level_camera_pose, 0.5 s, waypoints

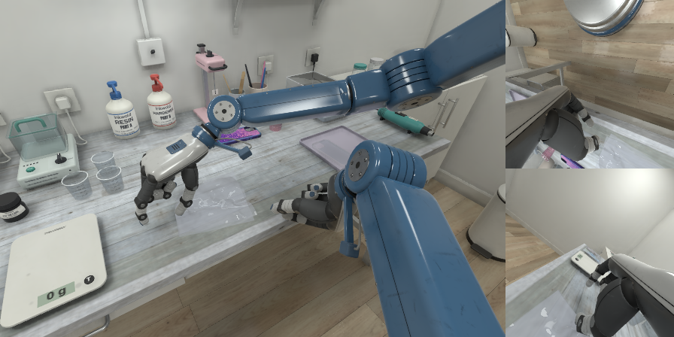R -215 473 449, -28 94 -19, -76 -34 -55, 36, tips 23 24 175, 30 111 178, 8 51 103, -13 47 95, -28 48 89. L 75 452 430, -76 46 46, -62 -74 -27, 9, tips 22 -44 176, 22 -88 178, 9 -62 105, -14 -57 94, -30 -56 85. Camera 507, 0 61 80, 100 0 0
R446618362472594481424466445036t500500500i500500500m500500500r500500500l500500500 L519613358424546546438426473009t500500500i500500500m500500500r500500500l500500500

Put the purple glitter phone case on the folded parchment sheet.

R447604365472595483418468453040t498497502r499500500l501500500 Lr500500499
